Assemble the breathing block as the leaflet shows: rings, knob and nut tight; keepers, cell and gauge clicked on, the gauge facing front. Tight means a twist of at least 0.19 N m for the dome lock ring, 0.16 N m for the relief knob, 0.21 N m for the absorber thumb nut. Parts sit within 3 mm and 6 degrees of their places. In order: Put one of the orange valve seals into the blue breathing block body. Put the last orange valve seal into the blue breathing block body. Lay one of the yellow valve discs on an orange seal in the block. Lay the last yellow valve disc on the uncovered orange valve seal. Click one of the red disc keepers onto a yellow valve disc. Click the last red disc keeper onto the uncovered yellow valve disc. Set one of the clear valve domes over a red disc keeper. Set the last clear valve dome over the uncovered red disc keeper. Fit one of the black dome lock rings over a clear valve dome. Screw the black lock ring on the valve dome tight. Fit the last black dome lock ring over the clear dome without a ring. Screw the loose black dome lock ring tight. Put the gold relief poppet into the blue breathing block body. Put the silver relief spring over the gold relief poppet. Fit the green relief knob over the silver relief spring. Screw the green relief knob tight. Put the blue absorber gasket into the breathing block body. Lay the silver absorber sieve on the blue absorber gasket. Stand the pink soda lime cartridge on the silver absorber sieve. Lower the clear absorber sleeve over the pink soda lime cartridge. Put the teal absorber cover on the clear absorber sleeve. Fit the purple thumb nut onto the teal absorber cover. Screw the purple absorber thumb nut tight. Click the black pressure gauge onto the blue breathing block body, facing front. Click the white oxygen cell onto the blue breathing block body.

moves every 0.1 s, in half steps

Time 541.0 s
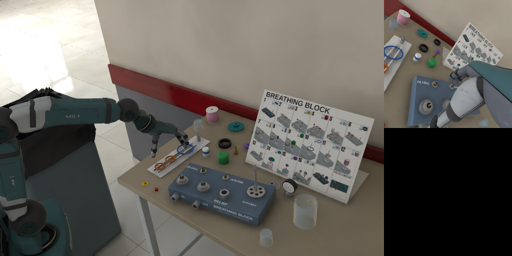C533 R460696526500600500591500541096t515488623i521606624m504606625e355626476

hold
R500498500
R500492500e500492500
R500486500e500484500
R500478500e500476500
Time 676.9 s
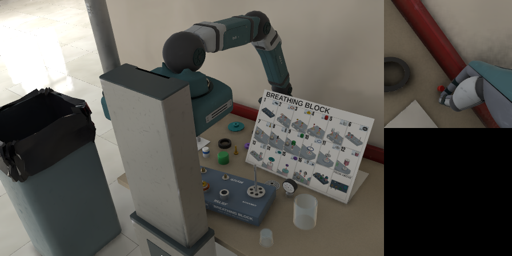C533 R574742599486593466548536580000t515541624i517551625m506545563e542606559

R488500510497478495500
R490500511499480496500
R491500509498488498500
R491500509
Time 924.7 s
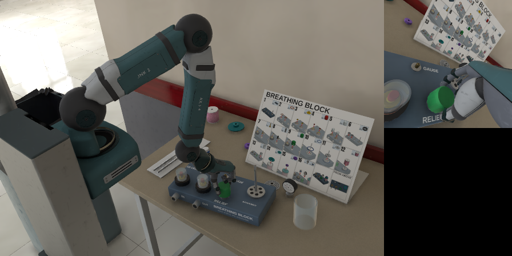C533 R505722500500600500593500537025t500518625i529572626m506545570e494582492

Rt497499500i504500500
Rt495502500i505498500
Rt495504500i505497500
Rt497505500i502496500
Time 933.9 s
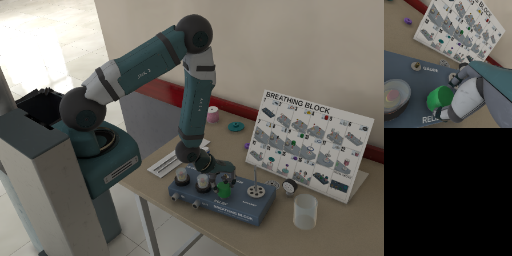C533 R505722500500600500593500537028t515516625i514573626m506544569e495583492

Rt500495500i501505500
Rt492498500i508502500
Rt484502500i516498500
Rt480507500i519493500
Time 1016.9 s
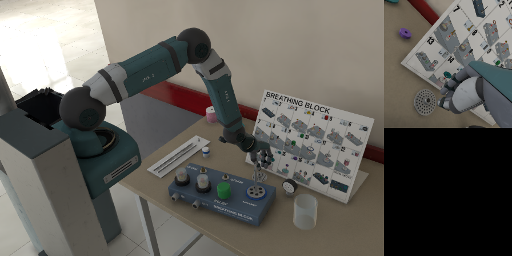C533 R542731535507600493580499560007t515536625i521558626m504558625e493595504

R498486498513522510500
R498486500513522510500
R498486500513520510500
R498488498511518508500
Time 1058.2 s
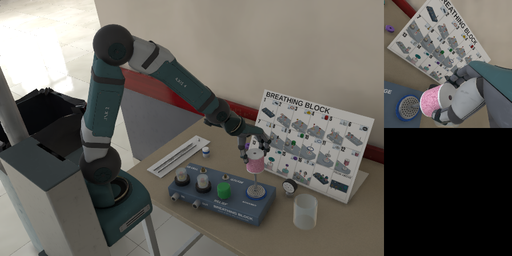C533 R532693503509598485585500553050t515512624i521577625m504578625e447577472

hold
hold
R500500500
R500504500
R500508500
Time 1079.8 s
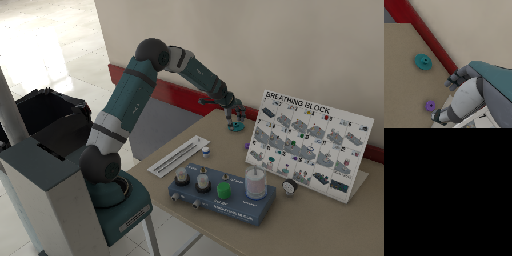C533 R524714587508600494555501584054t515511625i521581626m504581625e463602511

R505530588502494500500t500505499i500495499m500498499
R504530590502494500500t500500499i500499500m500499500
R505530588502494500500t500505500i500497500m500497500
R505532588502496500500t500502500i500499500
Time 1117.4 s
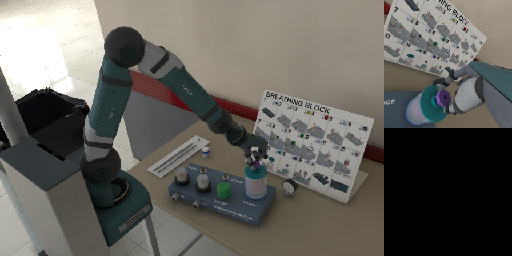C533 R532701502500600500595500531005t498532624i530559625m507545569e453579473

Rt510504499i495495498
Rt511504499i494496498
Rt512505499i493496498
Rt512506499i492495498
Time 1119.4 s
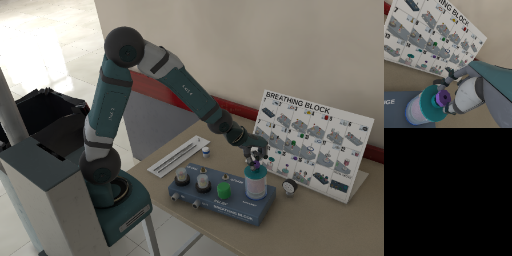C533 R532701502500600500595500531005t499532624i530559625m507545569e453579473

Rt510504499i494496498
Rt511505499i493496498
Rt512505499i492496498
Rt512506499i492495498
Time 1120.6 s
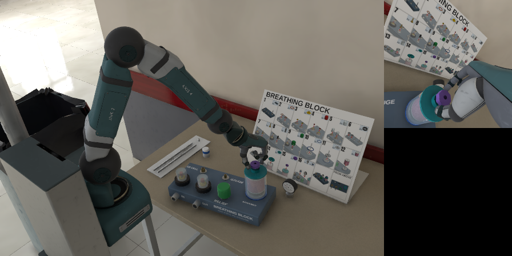C533 R532701502500600500595500531022t511521624i519570625m507545569e453579473

Rt484509500i515492500
Rt491510500i508492500
Rt500510500i500491499
Rt507511499i495490498
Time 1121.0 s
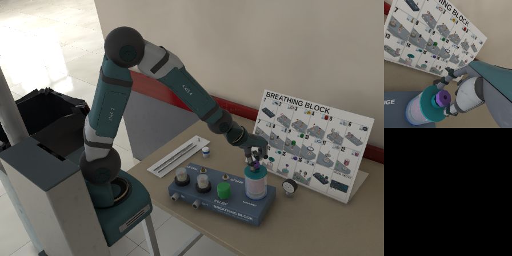C533 R532701502500600500595500531007t496531625i532561625m507545569e453579473

Rt508510499i494490498
Rt508505500i495494499
Rt509504500i495495498
Rt510504500i494496498
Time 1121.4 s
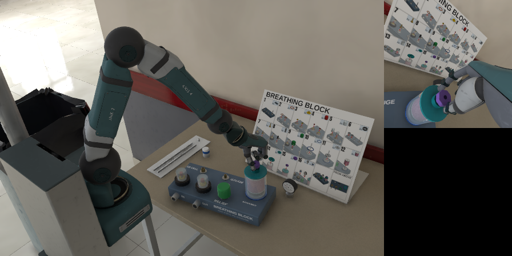C533 R532701502501600500595500531006t499531624i529560626m507545569e453579473

Rt511504499i493496497
Rt512505499i493496498
Rt512506498i493495497
Rt512507498i494494498
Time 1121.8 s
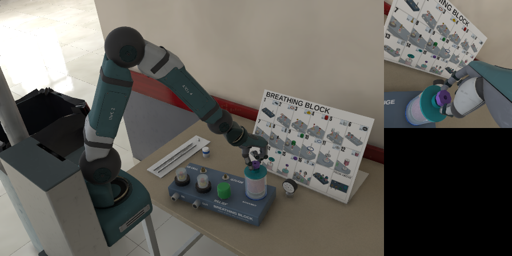C533 R532701502500600500595500531012t505527625i522564625m507545569e453579473

Rt511508498i495493498
Rt509509498i496492498
Rt504498500i498503500
Rt502495500i499505500
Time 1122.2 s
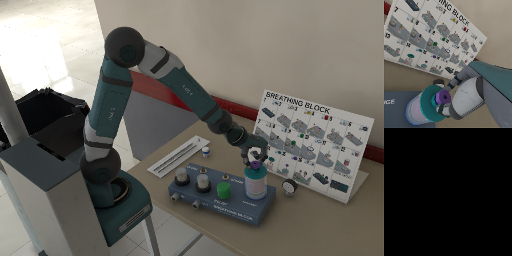C533 R532701502501600500595500531016t512525625i516566625m507545569e453579473

Rt499496500i502505500
R500500500t493499500i507502500
Rt487504500i513497500
Rt484508500i515493500
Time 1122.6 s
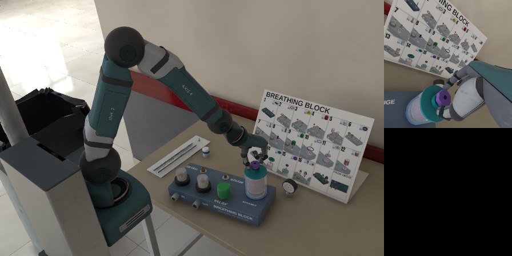C533 R532701502500600500595500531020t507522625i523570625m507545569e453579473

Rt489509500i511491500
Rt497509499i503491499
Rt505511499i496490498
Rt508510499i493490498
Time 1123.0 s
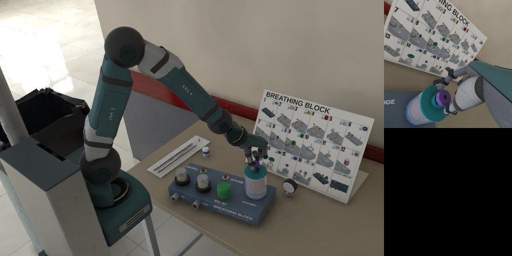C533 R532701502500600500595500531007t497531625i532561625m507545569e453579473

Rt509506500i495494499
hold
hold
Rt508505500i496494498
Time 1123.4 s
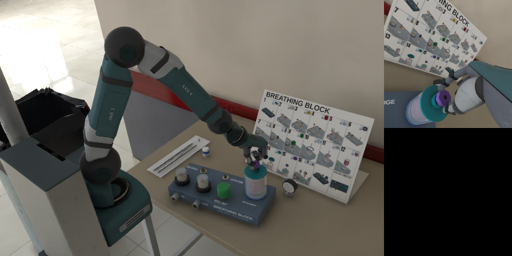C533 R532701502501600500595500531006t499531624i529560626m507545569e453579473

Ri496495498
Rt509506500i496495498
Rt508506499i496495497
Rt508506499
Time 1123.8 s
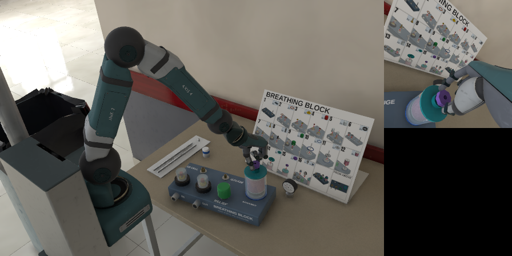C533 R532701502501600500595500531008t501530625i527562626m507545569e453579473

hold
Rt500499500i500501500
Rt498497500i502504500
Rt497497500i503504500
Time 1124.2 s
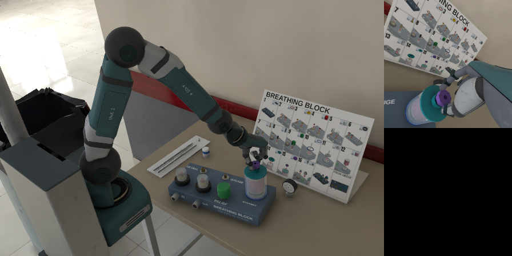C533 R532701502500600500595500531011t502528624i527563625m507545569e453579473

Rt497498500i503502500
Rt496501500i504499500
Rt496503500i504497500
Rt497504500i504497500
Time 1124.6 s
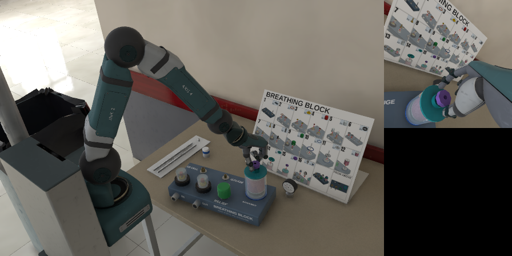C533 R532701502500600500595500531013t497527624i532565625m507545569e453579473

Rt500505500i500495500
Rt504507500i496493499
Rt508510499i494490498
Rt509506500i494493498
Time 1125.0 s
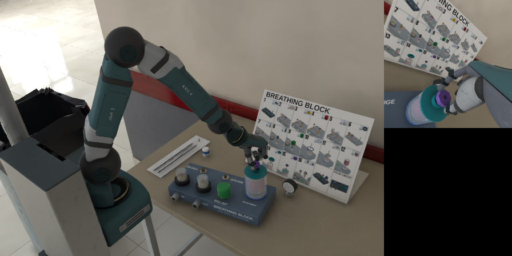C533 R532701502500600500595500531004t498532624i531559625m507545569e453579473

hold
hold
hold
Rt507506500
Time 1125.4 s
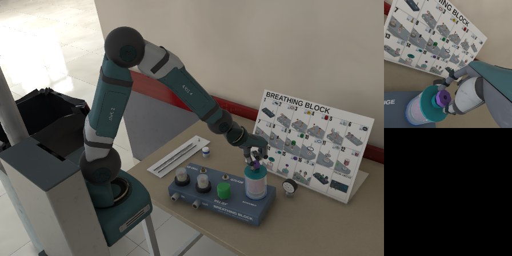C533 R532701502500600500595500531006t499531624i529560625m507545569e453579473

hold
Ri497494498
hold
hold
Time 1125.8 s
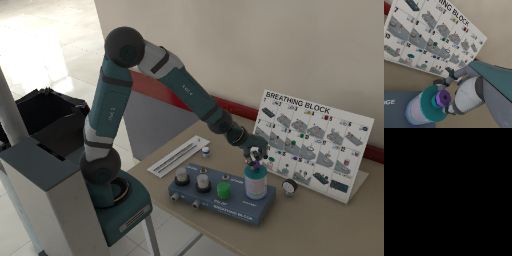C533 R532701502500600500595500531006t499531624i529560625m507545569e453579473

Rt506508499i497493498
Rt503505500i500496499
Rt498500500i503501500
Rt497498500i504503500
Rt500495500i500506500
Rt507493500i494508500
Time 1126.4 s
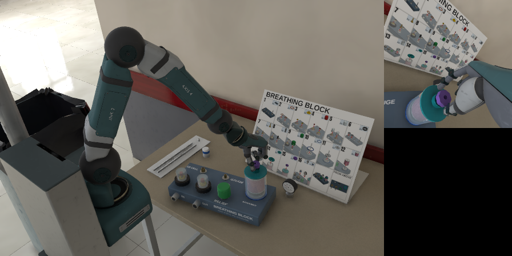C533 R532701502500600500595500531009t497529624i532563625m507545569e453579473

Rt513491500i487508500
Rt515493500i485506500
Rt499501500i501500500
Rt504500500i498501500m500499504
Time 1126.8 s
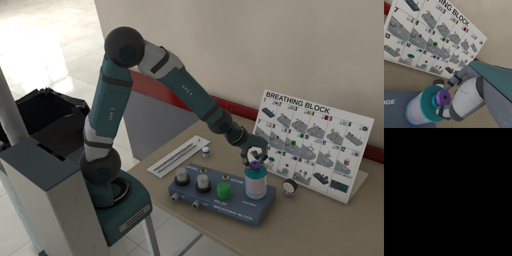C533 R532701502500600500595500531021t510522625i519571625m507545569e453579473

Rt505500500i496502500m500499505
Rt508504500i492502500
Rt505508500i496498500
Rt502506500i499495500
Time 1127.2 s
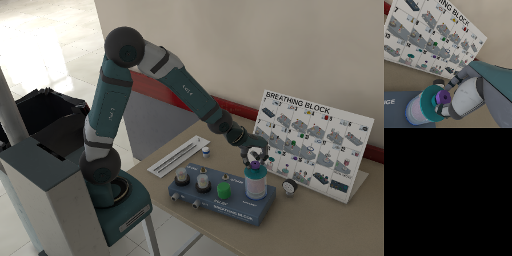C533 R532701502500600500595500531018t514524625i515572626m507544574e453579473

Rt501500500i500495500
Ri500495500
Rt501506498i500497499
Rt502512497i501495498m500500498
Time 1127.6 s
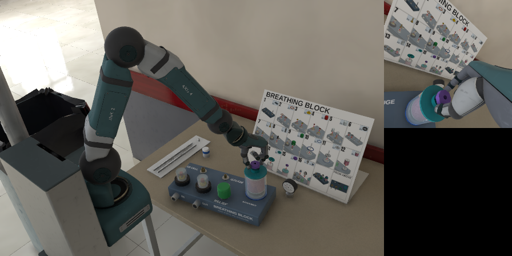C533 R532701502500600500595500531017t514523625i515567626m507544574e453579473

Rt502514497i501494498m500500497
Rt502512498
Rm500500497
Rm500500497
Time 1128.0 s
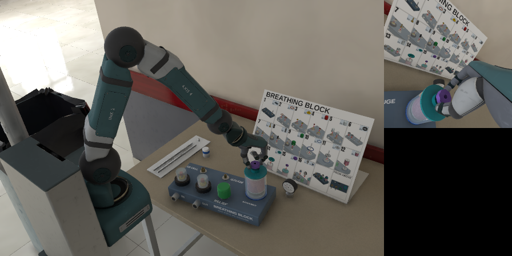C533 R532701502500600500595500531015t514526625i516568625m507544570e453579473

Rm500500497
hold
Rm500500497
hold
hold
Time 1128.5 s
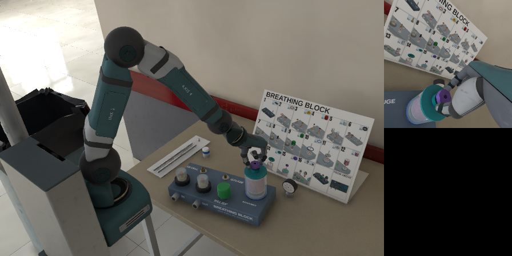C533 R532701502500600500595500531015t514526625i516568625m507544566e453579473

Rm500500497
hold
hold
Rm500501499
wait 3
Rt501506499m500500501
Rt500497500i500503500m500500502
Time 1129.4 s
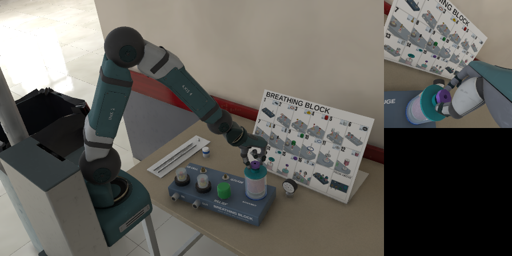C533 R532701502500600500595500531015t514526625i515568625m507545563e453579473

Rt499495500i501505500m500499503
Rt494497500i506504500
Rt487502500i512499500m500500502
Rt484507500i516493500m500500502
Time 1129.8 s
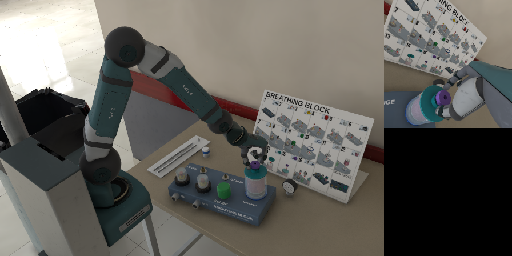C533 R532701502500600500595500531021t508522625i521571625m507544566e453579473

Rt486509499i513492500m500500502
Rt495510499i506491499m500500502
Rt503510500i498491499
Rt508511500i494490498
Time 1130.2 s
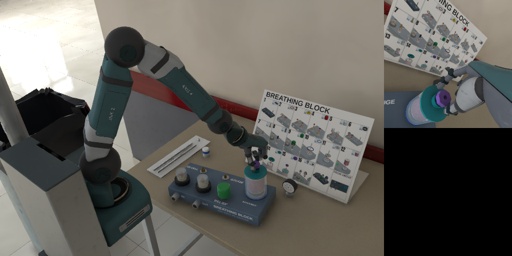C533 R532701502500600500595500531006t497532624i533561625m507544568e453579473

Rt509507501i494493499m500500501
hold
Rt509505500i495496498
Rt511505499i494496498
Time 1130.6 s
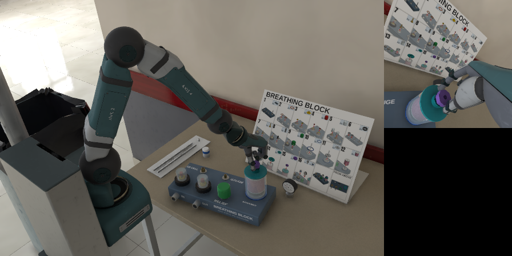C533 R532701502500600500595500531005t499532625i530560625m507544569e453579473

Rt512504499i492497498
Rt513505498i492496498
Rt514506498i492495498
Rt513508498i493494498
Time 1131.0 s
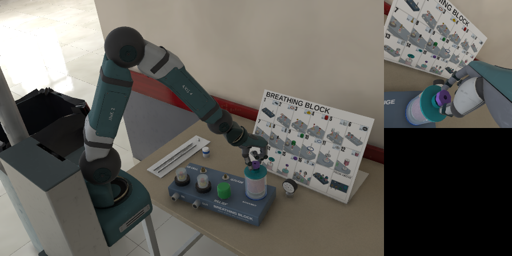C533 R532701502500600500595500531013t506526625i521565625m507544569e453579473

Rt512510498i495493498m500500501
Rt506500500i496502500
Rt504498500i498504500
Rt503496500i499506500
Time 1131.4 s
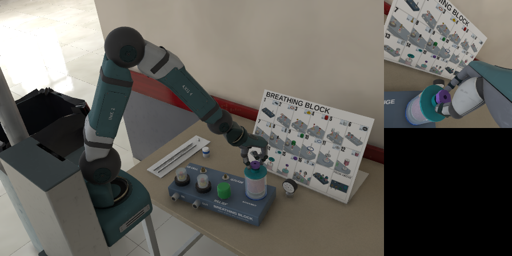C533 R532701502501600500595500531017t514524625i515568625m507544570e453579473

Rt499497500i503504500
Rt490500500i510501500
Rt483505500i516495500
Rt482509499i516491500
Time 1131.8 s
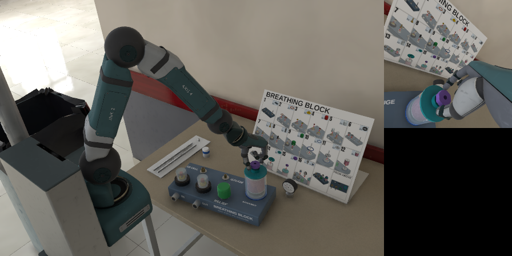C533 R532701502500600500595500531021t510522625i521572626m507544570e453579473

Rt490510499i510491499
Rt499511499i501491499
Rt506511500i495490498
Rt508510500i494490498
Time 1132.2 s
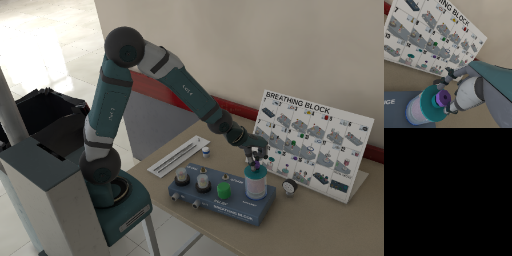C533 R532701502500600500595500531004t497532625i531560625m507544570e453579473

Rt509506501i496494499
Rt509505500i495496498
Rt510505500i494496498
Rt511504499i492497498
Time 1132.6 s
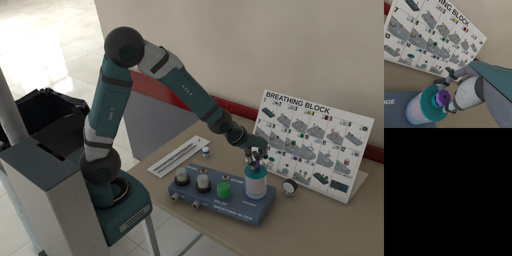C533 R532701502500600500595500531006t500531625i529561625m507544570e453579473

Rt513505499i492497498
Rt514506498i492496498
Rt513508498i492495498
Rt512509498
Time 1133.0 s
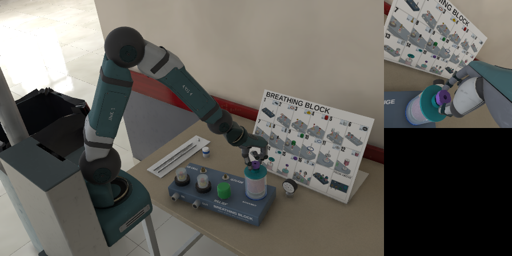C533 R532701502500600500595500531014t508526625i519566625m507544570e453579473

R500500500t510510498
Rt505499500i498503500
Rt503496499i498506500
Rt501496499i500505500
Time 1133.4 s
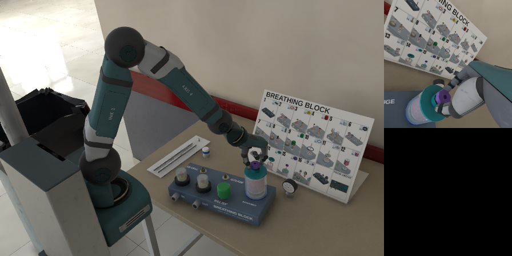C533 R532701502500600500595500531018t514523625i515569625m507544570e453579473

Rt494498500i506503500
Rt486503500i514497500
Rt482508500i518492500
Rt486510499i513491500
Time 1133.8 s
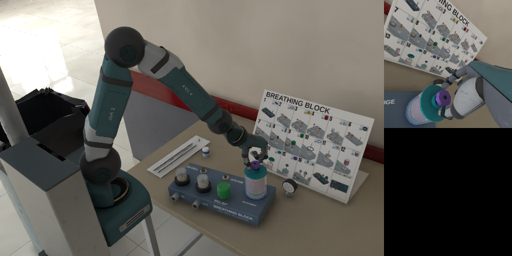C533 R532701502500600500595500531018t502524625i528569626m507544570e453579473

Rt495510499i505491499
Rt504511500i497490499
Rt508511500i494490498
Rt509506501
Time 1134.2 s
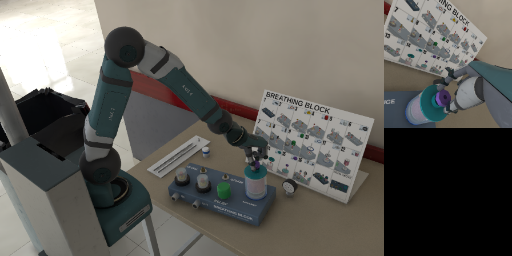C533 R532701502500600500595500531004t498533625i531559625m507544570e453579473

Rt509505500i495495498
Rt509504500i494496498
Rt511504499i493497497
Rt512505499i492497498
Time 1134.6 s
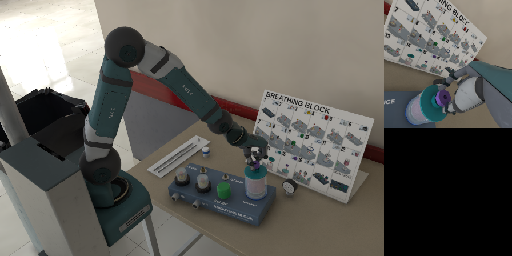C533 R532701502500600500595500531007t500531625i527562625m507544570e453579473

Rt513505499i492496498
Rt513507498i492495498
Rt513508498i493494498
Rt511510498
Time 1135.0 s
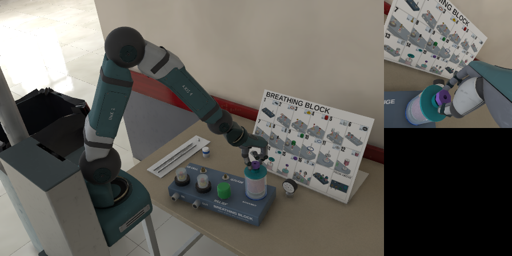C533 R532701502500600500595500531014t510526625i517566625m507544570e453580473

Rt506500500i497502500
Rt504497499i499505500
Rt503496499i499505500
Rt498497500i504504500
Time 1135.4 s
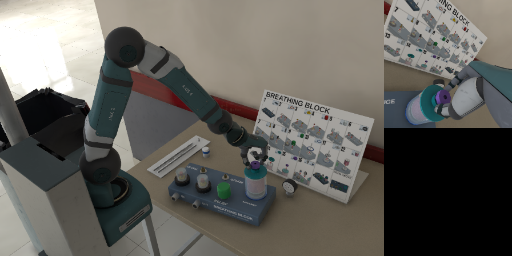C533 R532701502500600500595500531019t514523625i515570625m507544570e453579473

Rt488501500i511499500
Rt482506500i517494500
Rt483510499i515491500
Rt491510499i508491499
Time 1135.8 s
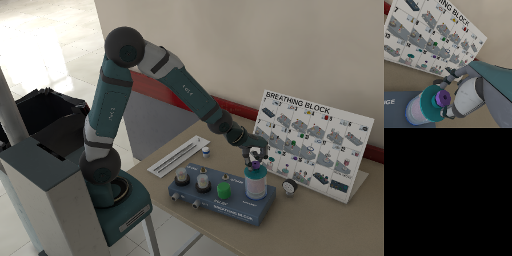C533 R532701502500600500595500531017t501524625i528569625m507544570e453579473

Rt501510500i500491499
Rt508511500i495490498
Rt510507501i495492499
Ri496495499
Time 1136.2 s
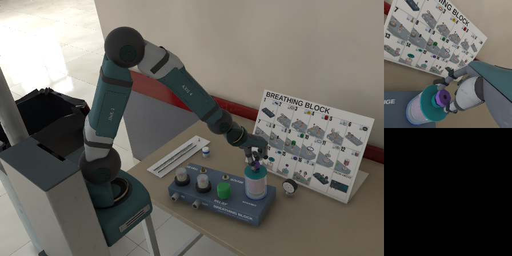C533 R532701502500600500595500531003t498533625i531559625m507544570e453579473

Rt509504500i495496498
Rt510504500i493496498
Rt512504499i493497498
Rt513505499i492496498
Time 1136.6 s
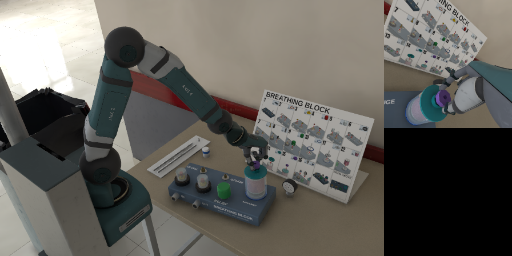C533 R532701502500600500595500531008t501530625i526562625m507544570e453579473

Rt514506498i492496498
Rt513507498i492495498
Rt512509498
Rt507500500i496502500
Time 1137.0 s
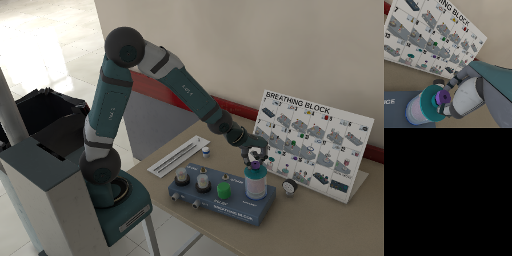C533 R532701502500600500595500531015t511525625i516566625m507544570e453580473

Rt505498500i498504500
Rt504496500i499506500
Rt500497500i501504500
R500502500t492500500i508501500
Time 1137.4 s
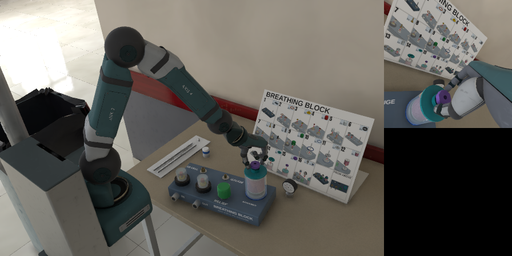C533 R532701502500600500595500531021t515522625i515572625m507544570e453579473

Rt484504500i515496500
R500500500t482509499i517492500
Rt488510499i511491500
Rt497510499i503491499
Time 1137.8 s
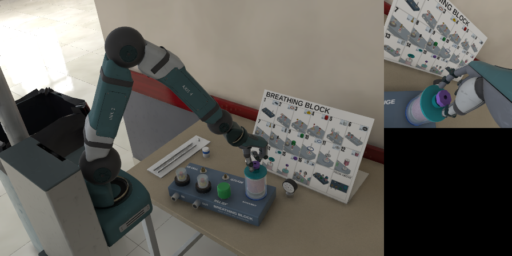C533 R532701502500600500595500531012t497528625i533565626m507544570e453580473

Rt505511500i496490498
Rt508510500i494490498
Rt509506501i495494499
Rt509505500i495495498
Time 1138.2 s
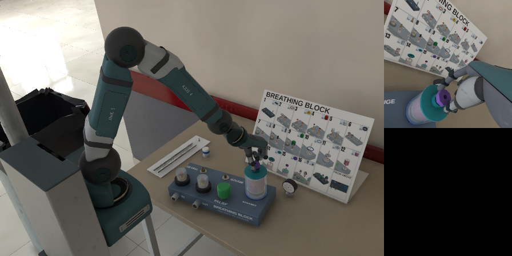C533 R532701502500600500595500531004t498533625i530559625m507544570e453580473

Rt510504500i495496498
Rt511504499i493497498
Rt512505499i492497498
Rt513505498i492496498
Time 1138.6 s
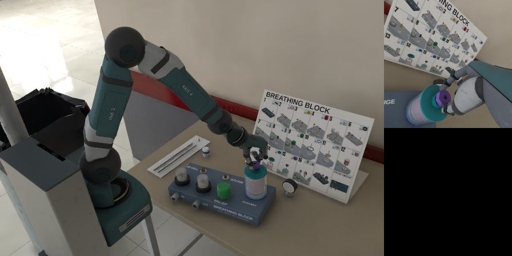C533 R532701502500600500595500531009t502530625i526563625m507544570e453580473

Rt513507498i492495498
Rt513508498i494494498
hold
Rt506500500i498503500
